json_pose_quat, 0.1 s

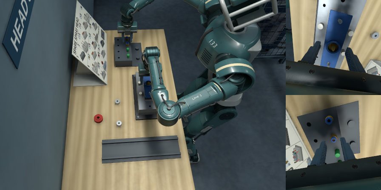R 516 -249 103, 0 0 -100, -99 -11 0, 35. L 387 86 138, 0 0 -100, 99 11 0, 62. Base. Camera 452 875 1179, -3 -56 -83, -100 -2 5
{"right": {"position": [0.516, -0.249, 0.103], "rotation": [0.002, -0.745, 0.667, -0.001], "gripper": 0.035}, "left": {"position": [0.387, 0.086, 0.138], "rotation": [0.001, -0.668, -0.744, -0.001], "gripper": 0.062}, "base": [0.000, 0.000, 0.000]}

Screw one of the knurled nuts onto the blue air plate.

{"left": {"position": [0.399, 0.090, 0.162], "rotation": [0.001, -0.637, -0.770, -0.001], "gripper": 0.045}}
